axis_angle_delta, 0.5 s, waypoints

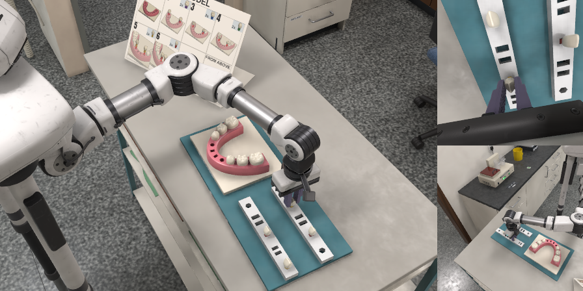R 633 -417 51, 0 0 -100, -95 32 0, 17. Base. Camera -6 -826 1121, 45 48 -76, 72 -70 -1

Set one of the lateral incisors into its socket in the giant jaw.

position: -0.1 1.2 6.1; rotation: -0.01 -0.01 -1.00 2.6; gripper: 1.4
